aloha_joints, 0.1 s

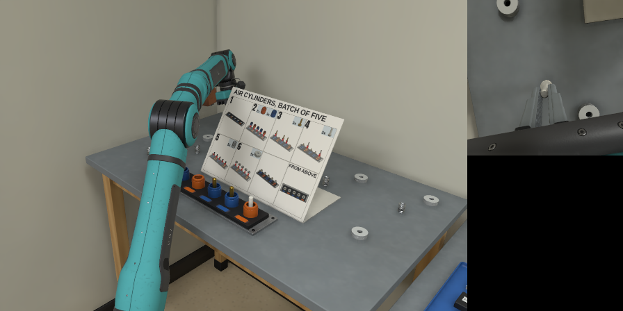R joints -55 33 57 -15 96 -64, 615 698 81, 13 -25 -96, -88 -48 0, 11. Base. Camera 12 -708 664, 35 83 -43, 92 -39 1
[-0.962, 0.581, 0.999, -0.254, 1.684, -1.121, 0.10, 0.000, 0.000, 0.000]

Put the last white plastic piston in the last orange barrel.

[-0.989, 0.466, 1.144, -0.243, 1.683, -1.016, 0.06, 0.000, 0.000, 0.000]
